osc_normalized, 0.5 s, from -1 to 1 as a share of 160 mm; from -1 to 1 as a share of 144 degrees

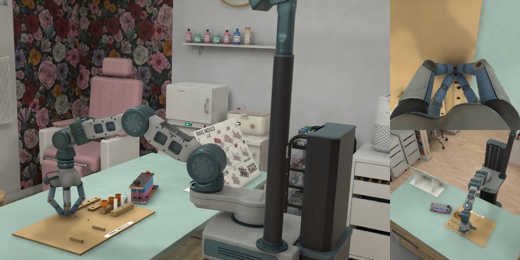R 717 165 880, 0 0 -100, 74 -68 0, 21, tips 0 -19 157, 20 0 156, 0 22 157, -19 0 157. Base. Camera -502 1385 1522, 49 -85 -20, -86 -50 3

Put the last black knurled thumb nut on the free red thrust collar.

[0.000, -0.015, 0.033, 0.000, 0.000, 0.002, 0.91, 0.000, 0.000, 0.000, 0.000, 0.000, 0.000, 0.000, 0.000, 0.000, 0.000, 0.000, 0.000, 0.000, 0.000, 0.000]
